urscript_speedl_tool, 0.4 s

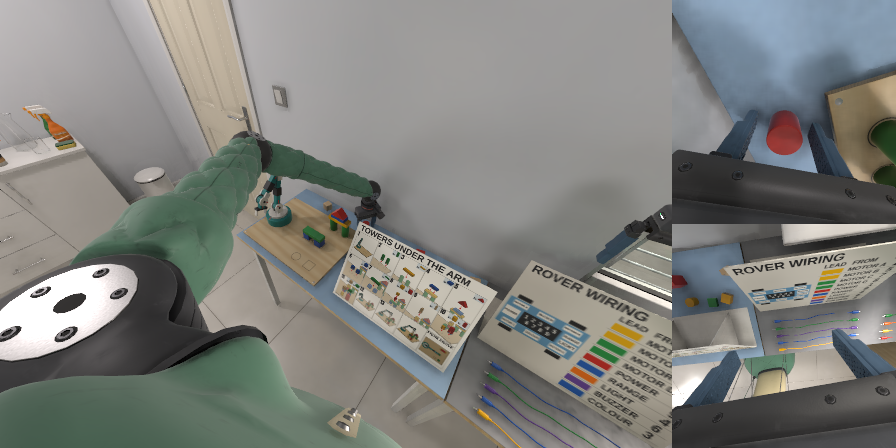R 569 356 238, 0 100 0, 84 0 -55, 110. L 140 777 778, 0 100 0, -94 0 -33, 61. Base. Head 33 44. Camera 1512, 0 70 71, 100 1 0

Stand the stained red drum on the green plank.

speedl(in_tool([0.000, 0.000, 0.000, 0.00, 0.00, 0.00]), a=5) # right
rq_move(0) # right
speedl(in_tool([-0.001, 0.000, -0.002, 0.00, 0.00, 0.00]), a=5) # left
rq_move(200) # left
set_base([0.000, 0.000, 0.000])
set_head([0.00, 0.00])
